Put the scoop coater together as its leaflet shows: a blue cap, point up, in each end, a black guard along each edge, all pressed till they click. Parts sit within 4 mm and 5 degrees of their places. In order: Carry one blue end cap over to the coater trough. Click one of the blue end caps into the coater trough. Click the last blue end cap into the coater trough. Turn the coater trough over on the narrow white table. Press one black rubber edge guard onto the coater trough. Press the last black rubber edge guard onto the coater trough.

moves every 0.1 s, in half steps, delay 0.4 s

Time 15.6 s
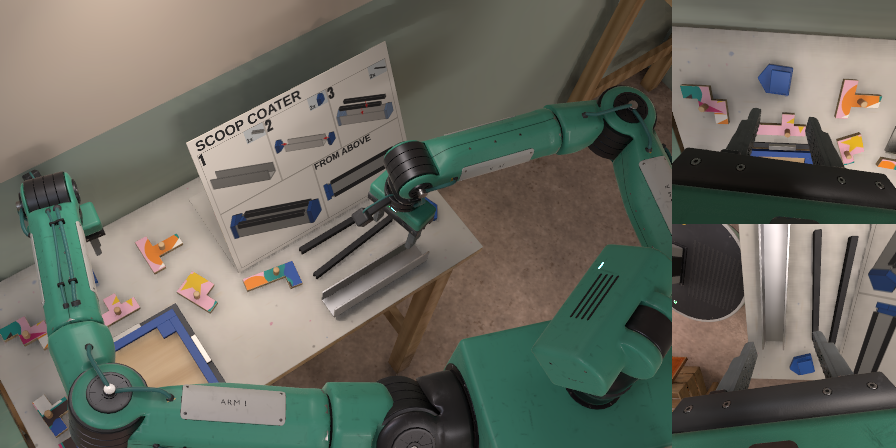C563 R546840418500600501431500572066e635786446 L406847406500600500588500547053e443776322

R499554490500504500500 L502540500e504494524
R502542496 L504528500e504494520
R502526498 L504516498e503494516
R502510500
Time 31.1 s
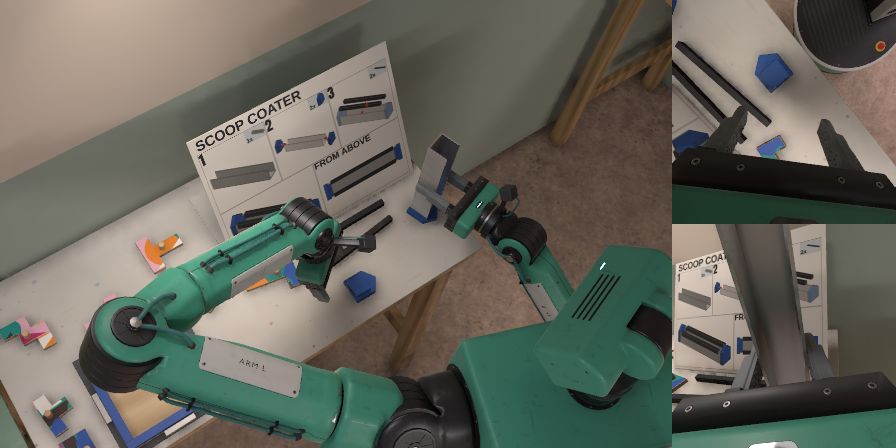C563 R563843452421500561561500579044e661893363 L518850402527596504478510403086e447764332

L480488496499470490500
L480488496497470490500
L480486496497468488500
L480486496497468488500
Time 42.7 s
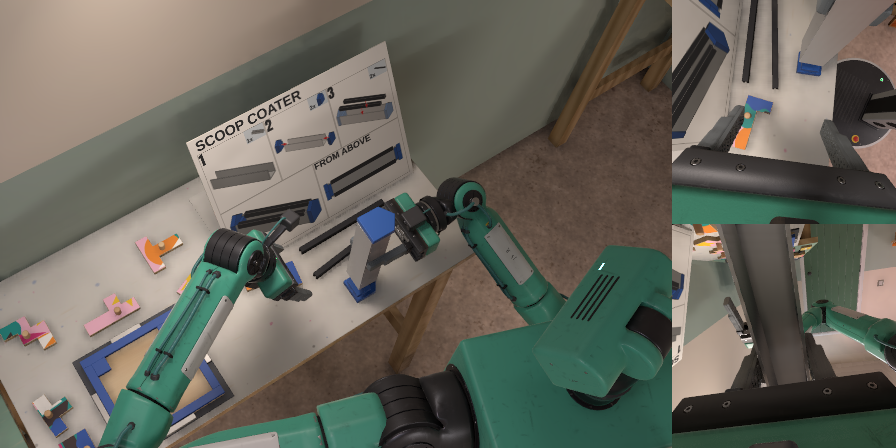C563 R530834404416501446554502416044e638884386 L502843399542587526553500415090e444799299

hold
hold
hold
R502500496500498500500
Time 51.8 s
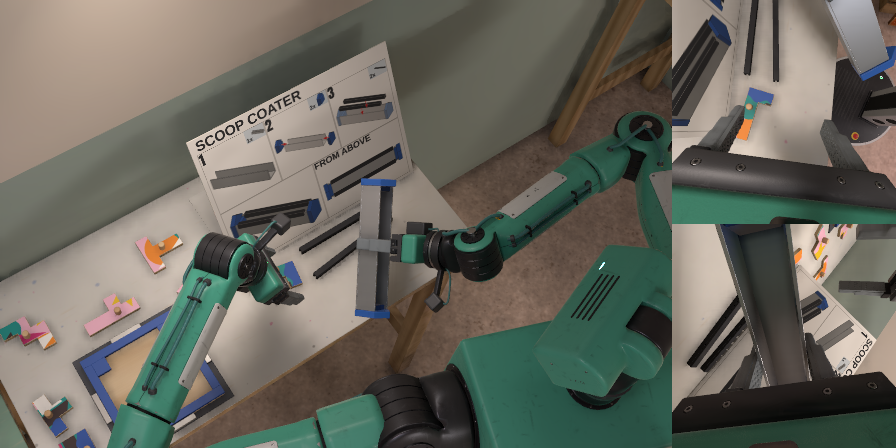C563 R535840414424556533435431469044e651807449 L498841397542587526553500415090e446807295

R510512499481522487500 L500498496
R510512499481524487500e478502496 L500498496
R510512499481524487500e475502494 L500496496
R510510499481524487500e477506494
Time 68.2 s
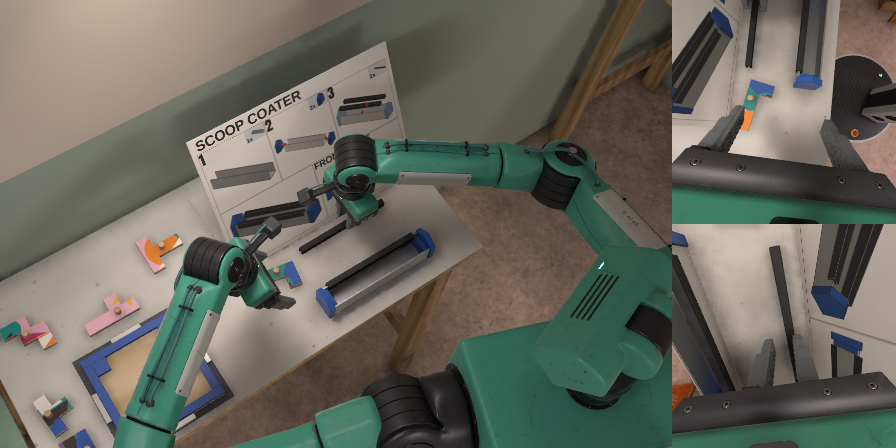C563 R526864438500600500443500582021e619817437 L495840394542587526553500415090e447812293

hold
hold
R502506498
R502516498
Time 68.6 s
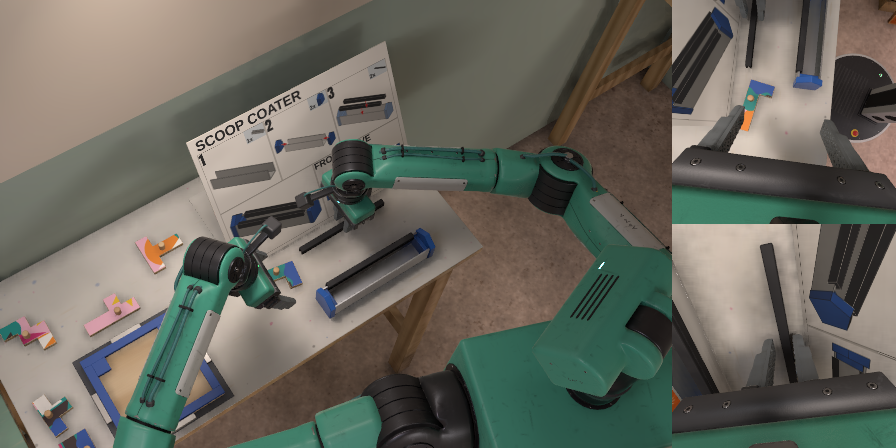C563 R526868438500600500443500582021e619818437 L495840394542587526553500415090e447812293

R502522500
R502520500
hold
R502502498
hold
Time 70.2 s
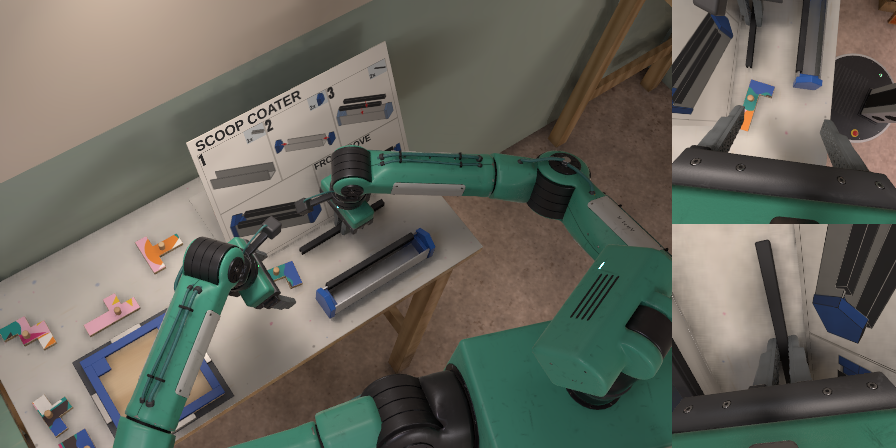C563 R526873438500600500442500581011e619821436 L495840394542587526553500415090e447812293

R506440496
R509440489
R518456472500502500500
R529476456
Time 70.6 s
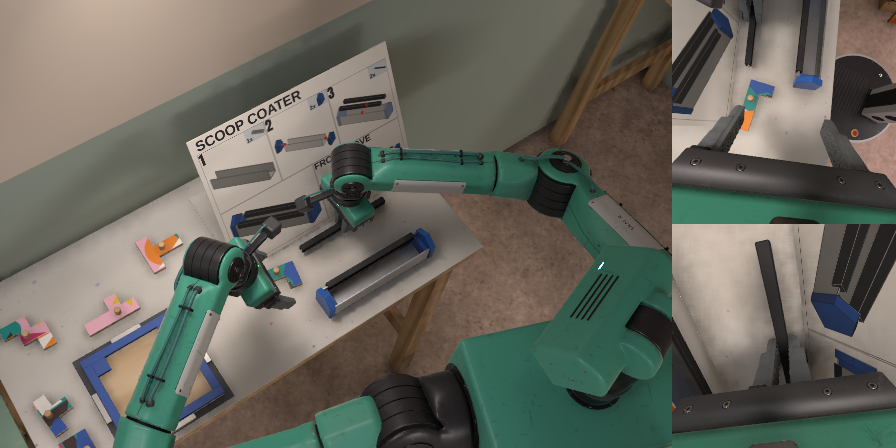C563 R526867438500600500442500581011e619817437 L495840394542587526553500415090e447812293

R538492443
R541498437
R539500437500502498500
R539500437e518510505
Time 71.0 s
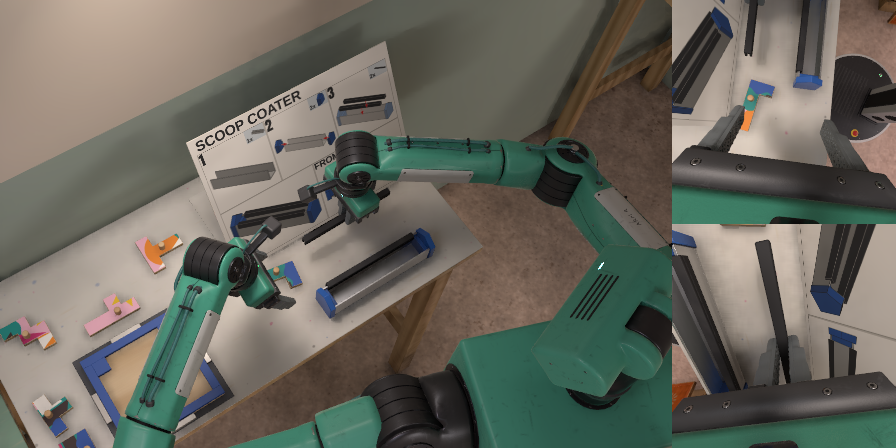C563 R528857434500600500443500582011e622814439 L495840394542587526553500415090e447812293

R539502437498502500500
R535504441
R528512454
R519518466
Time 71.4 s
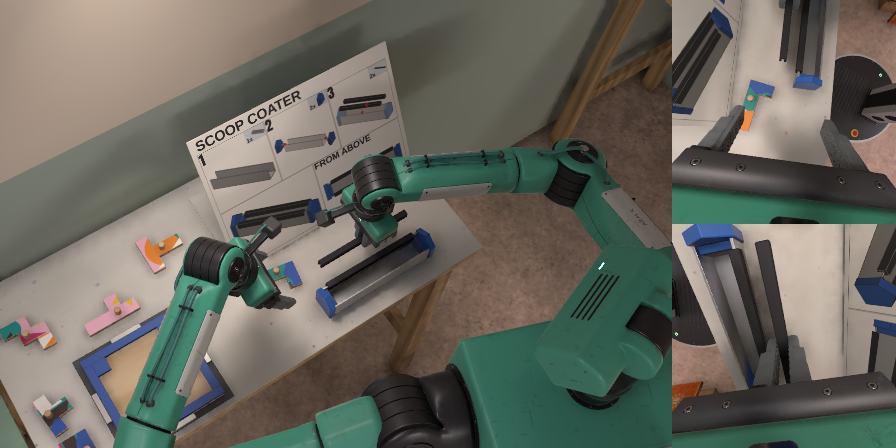C563 R536857421500600501443499582011e627817441 L495840394542587526553500415090e447812293

R512518479
R507514491
R504506498
R502500498
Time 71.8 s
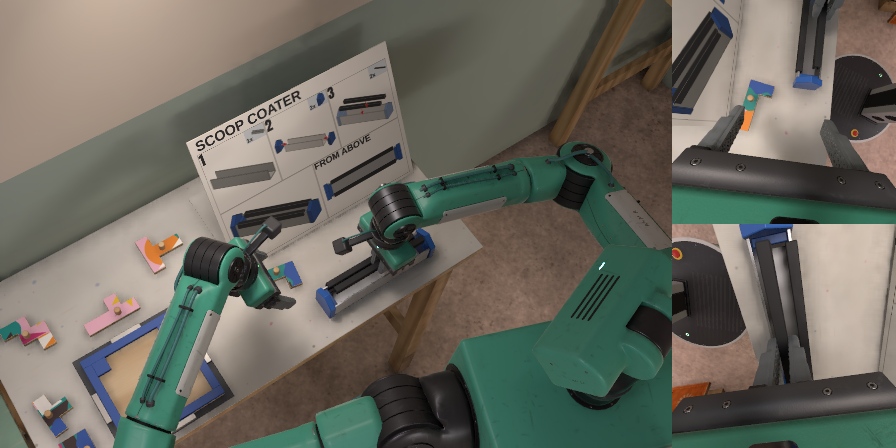C563 R543859409500600500444500583011e629821440 L495840394542587526553500415090e447812293

hold
hold
R502500498
R502502500
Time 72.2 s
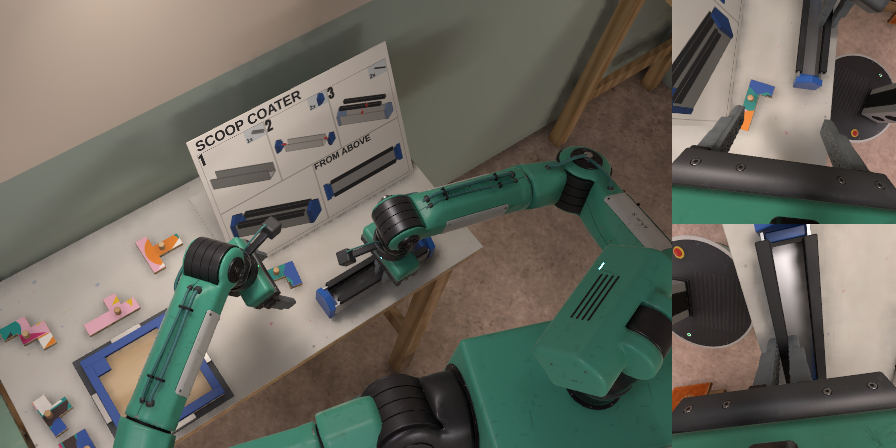C563 R544861408500600500444500583011e630823440 L495840394542587526553500415090e447812293

R502504500
R504504500
hold
hold
R502498498
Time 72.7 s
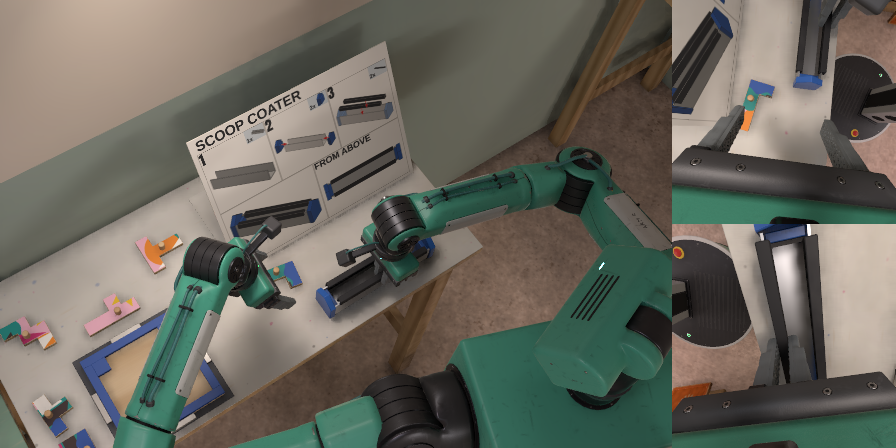C563 R544862408500600500444500583011e630823440 L495840394542587526553500415090e447812293

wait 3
R502500498
R502504498
R502504498
R504504498
R504506498
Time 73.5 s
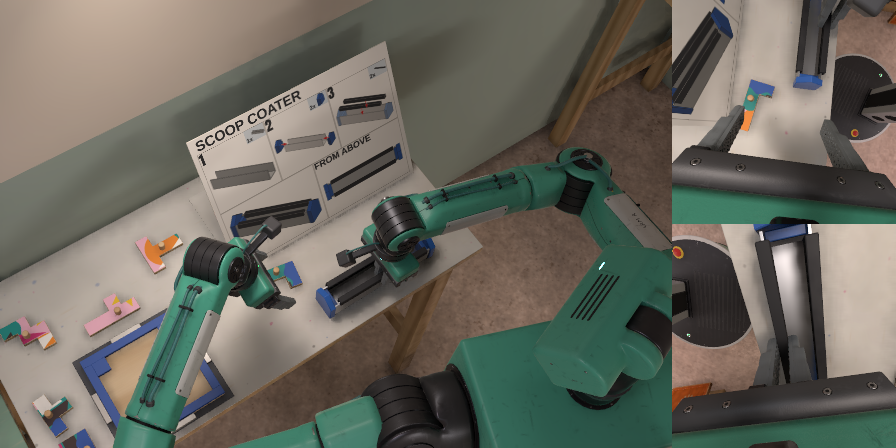C563 R544863408500600500444500583011e630824440 L495840394542587526553500415090e447812293

R502508498500500500500
R502506500
R502504500
R502504500
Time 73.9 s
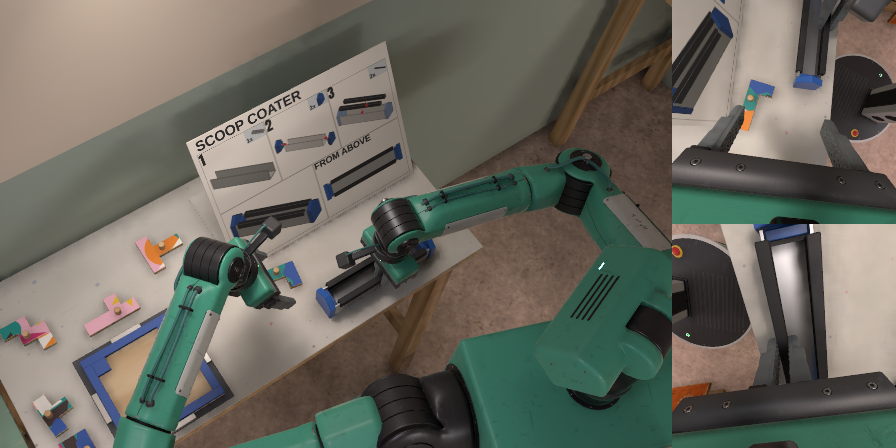C563 R544864407500600500444500583011e630824440 L495840394542587526553500415090e447812293

R502506498
R502508498
hold
hold
R502504500
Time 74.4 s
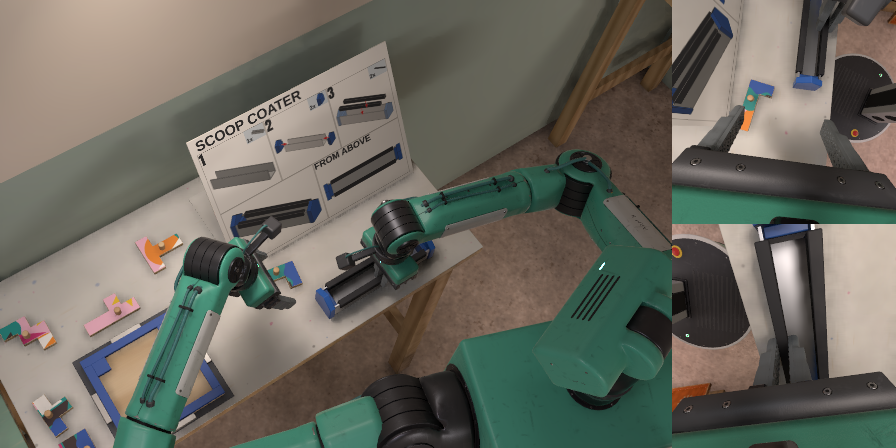C563 R544865408500600500444500583011e630825440 L495840394542587526553500415090e447811293

R502500500
R502498498
R502494498
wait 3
R502498500
R502500500
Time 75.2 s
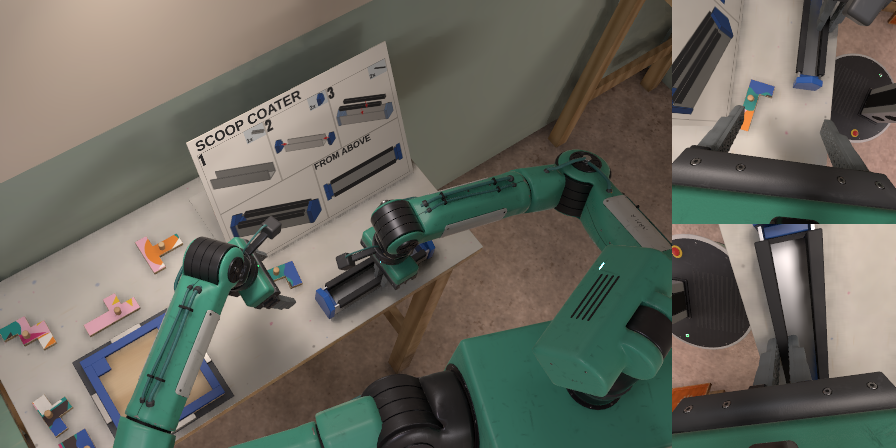C563 R544865407500600500444500583011e630825440 L495840395542587526553500415090e447812293

hold
hold
R504498500500500500514
R504498500500500500513
R502498498
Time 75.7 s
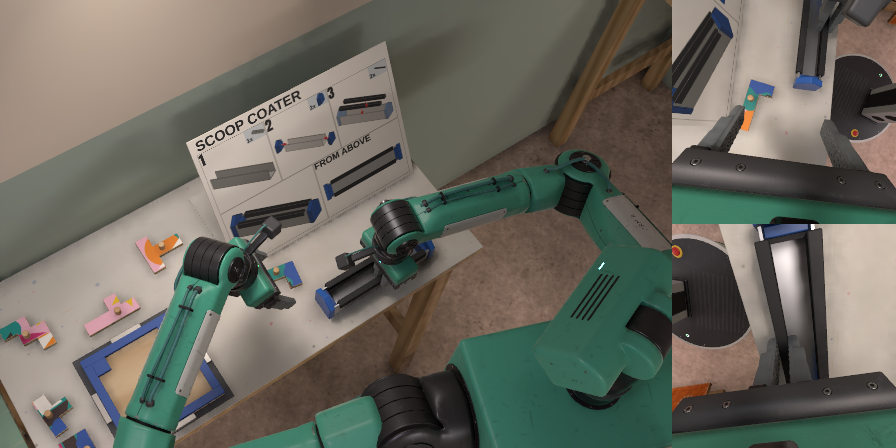C563 R544865407500600500443500582011e630825440 L495840394542587526553500415090e447811293

hold
hold
hold
R502490500
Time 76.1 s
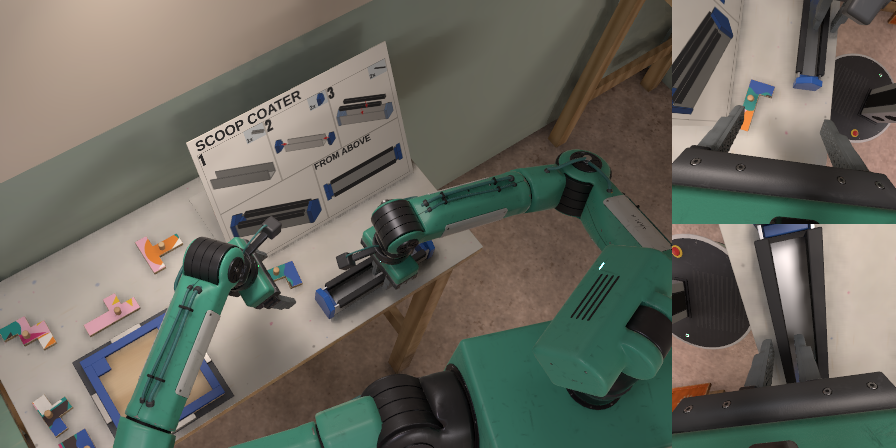C563 R544865408500600500443500582024e630825440 L495840394542587526553500415090e447812293

R502476498
R502456498e493472507
R504440500500500500516
R505432514e499454512
R508434529500500500527e510432519
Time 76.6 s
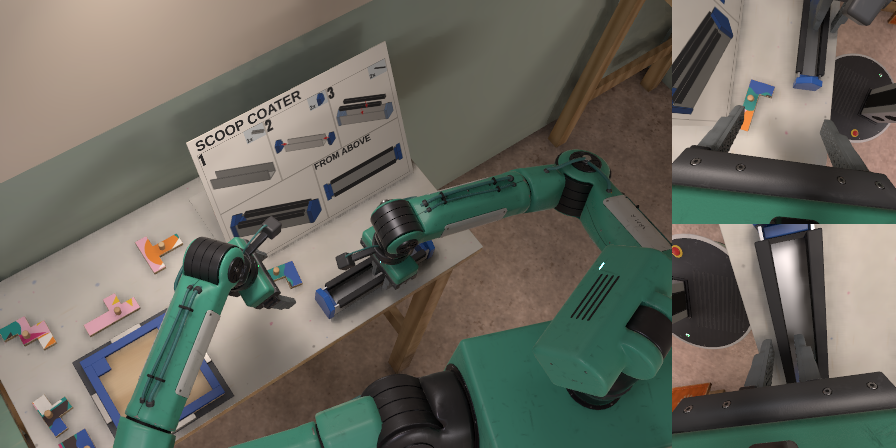C563 R544864408500600500443500582024e630824440 L495840394542587526553500415090e447812293

R510438549e518428521
R513446565500500500529e526422520
R514450573e527436516
R514450571500500500524e523456510
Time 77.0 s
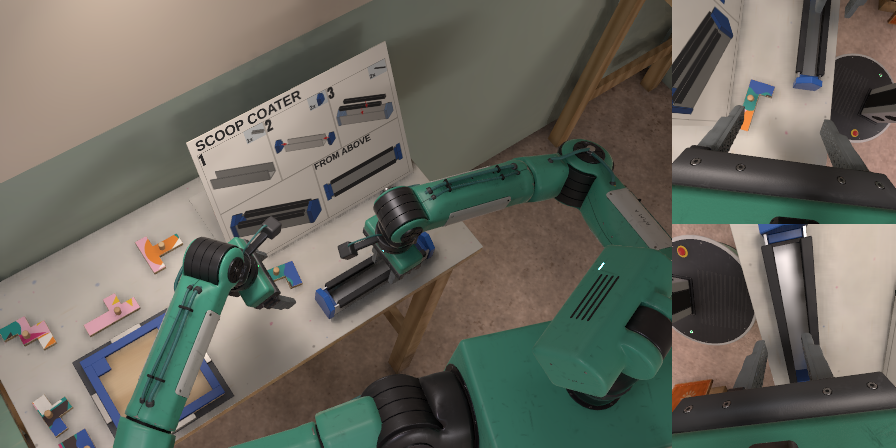C563 R545851410500600500443500582050e630812443 L495840394542587526553500415090e447812293

R513454563e517462507
R510460553e519448507 Le500498502
R509472535e512456503
R506484522 Le498496502
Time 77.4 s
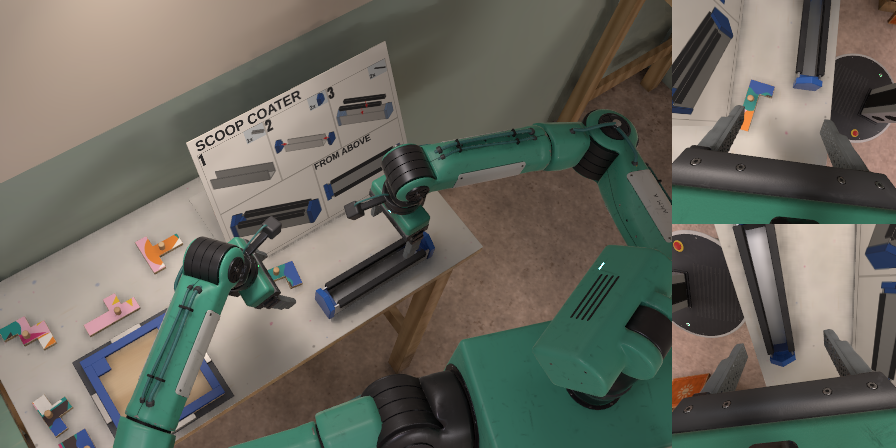C563 R547839424500600500443500582099e636799447 L495840395542587526553500415090e447812293

R505492510
hold
hold
hold
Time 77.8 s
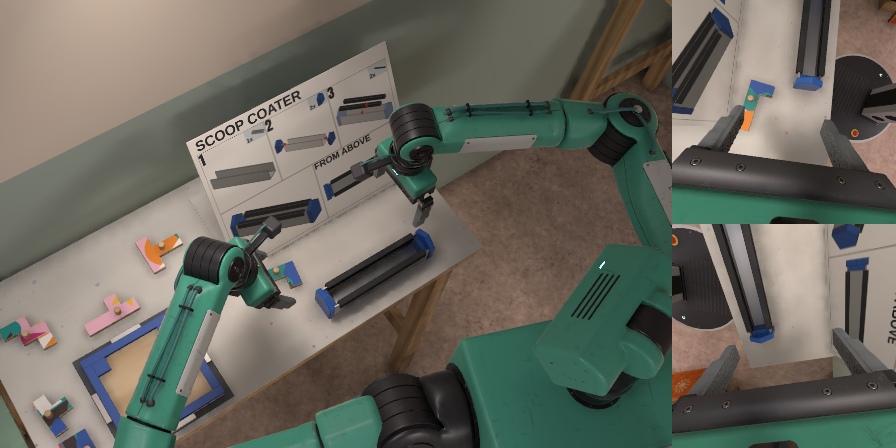C563 R549832434501600500443500582110e640791448 L495840394542587526553500415090e447812293

hold
hold
hold
hold
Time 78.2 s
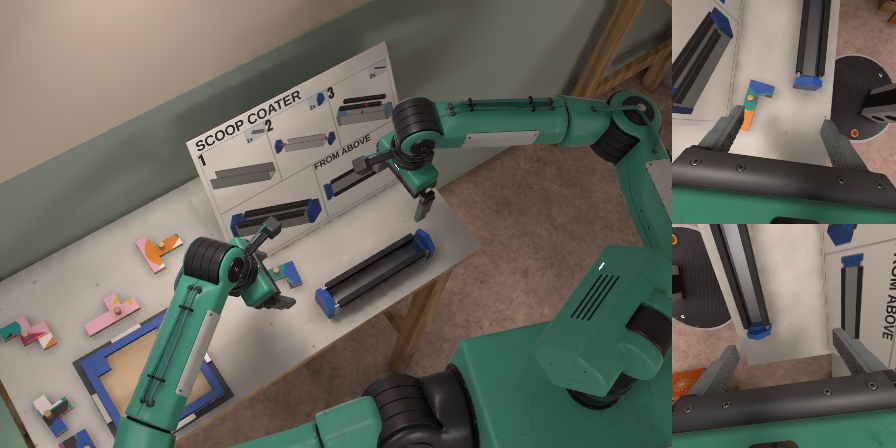C563 R549832435501600500443500582110e640791448 L495840394542587526553500415090e447812293

hold
hold
hold
hold
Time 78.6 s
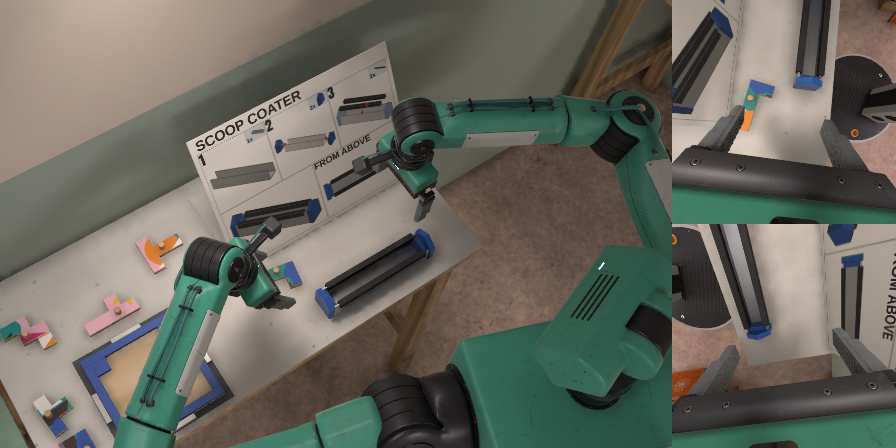C563 R549832435501600500443500582110e640791448 L495840394542587526553500415090e447812293

hold
hold
hold
hold
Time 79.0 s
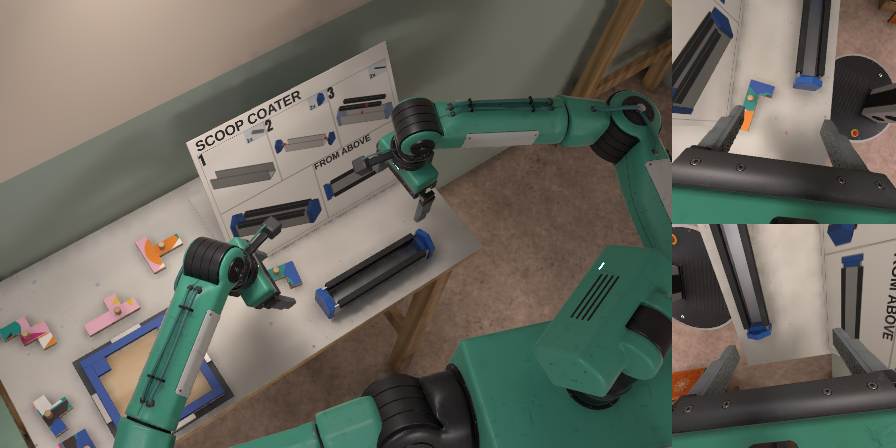C563 R549832435501600500443500582110e640791448 L495840394542587526553500415090e447812293

done
